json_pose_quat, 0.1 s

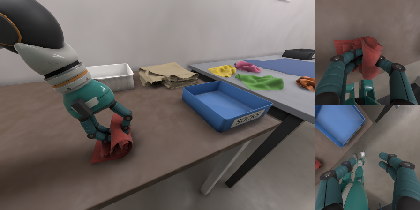R 415 -316 281, 0 1 -100, -20 -98 -1, 55, tips 0 -37 145, 12 35 147, -12 35 147. L 366 140 38, 11 -28 -95, 35 -89 30, 12, tips 0 16 145, 12 -14 145, -12 -14 145. Base. Head 8 35. Camera 195 12 257, 81 11 -57, 14 -99 0
{"right": {"position": [0.415, -0.316, 0.281], "rotation": [0.004, -0.995, 0.099, 0.000], "gripper": 0.055, "thumb": [0.000, -0.037, 0.145], "index": [0.012, 0.035, 0.147], "middle": [-0.012, 0.035, 0.147]}, "left": {"position": [0.366, 0.140, 0.038], "rotation": [0.150, 0.971, 0.184, 0.028], "gripper": 0.012, "thumb": [0.000, 0.016, 0.145], "index": [0.012, -0.014, 0.145], "middle": [-0.012, -0.014, 0.145]}, "base": [0.000, 0.000, 0.000], "head": [0.139, 0.611]}

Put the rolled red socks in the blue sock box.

{"right": {"thumb": [0.000, -0.037, 0.146]}, "left": {"position": [0.364, 0.143, 0.039], "rotation": [0.221, 0.957, 0.187, 0.039], "gripper": 0.000, "thumb": [0.000, 0.006, 0.140], "index": [0.012, -0.007, 0.143], "middle": [-0.012, -0.007, 0.143]}}
